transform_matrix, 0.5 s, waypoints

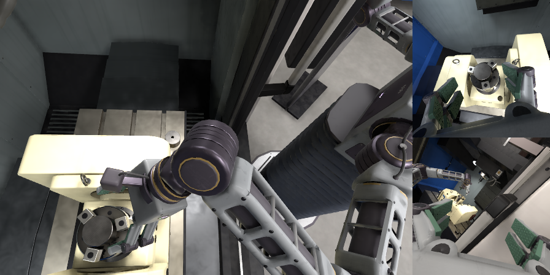R 342 -33 626, 27 96 -7, 90 -23 38, 112. L 397 793 424, 29 60 -75, 90 -43 0, 90. Camera 283 745 865, 22 -36 -90, -73 -68 10
right matrix: -0.352 0.895 0.274 0.342 0.170 -0.227 0.959 -0.033 0.921 0.384 -0.072 0.626; gripper: 0.112
left matrix: 0.326 0.901 0.287 0.397 0.672 -0.435 0.599 0.793 0.665 -0.003 -0.747 0.424; gripper: 0.090

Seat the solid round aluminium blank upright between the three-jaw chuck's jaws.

right matrix: -0.352 0.895 0.275 0.343 0.169 -0.228 0.959 -0.033 0.921 0.384 -0.071 0.626
left matrix: 0.266 0.901 0.343 0.372 0.552 -0.434 0.712 0.740 0.790 0.000 -0.613 0.441
